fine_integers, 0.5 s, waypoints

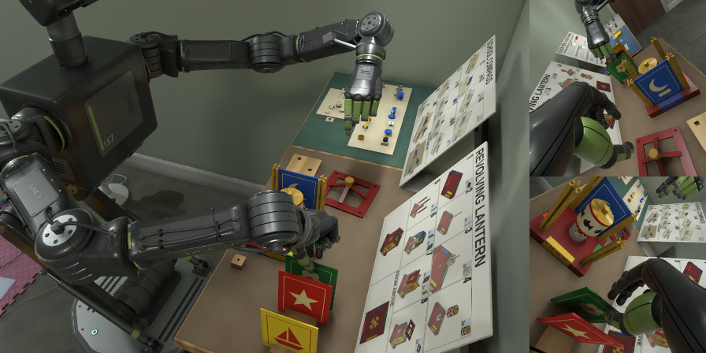R 624 -162 922, 24 0 -97, 0 100 0, 13, tips 15 33 125, 24 61 126, 6 61 125, -10 40 66, -22 40 59. L 602 190 980, 1 -21 -98, -7 98 -21, 22, tips 15 -21 124, 15 -73 125, 7 -43 74, -10 -40 66, -22 -39 59. Base. Camera 747 -643 1540, -30 70 -65, 92 38 -2
62400,-16185,92248,-32,28976,51,1316,1530,3297,12483,2367,6112,12570,632,6114,12525,-964,4032,6586,-2174,3950,5932,60208,19048,98048,-1119,31151,-3296,2194,1504,-2105,12437,1535,-7250,12511,670,-4349,7375,-1009,-4028,6613,-2168,-3928,5915,0,0,0

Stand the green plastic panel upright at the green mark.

62451,-16188,90666,-26,28979,46,1292,1542,3240,12503,2365,6118,12569,630,6120,12522,-963,4096,6583,-2148,3958,5887,60210,19042,98047,-1116,31151,-3292,2220,1518,-2079,12439,1535,-7258,12509,667,-4341,7375,-1014,-4035,6576,-2126,-3869,5987,9,14,2
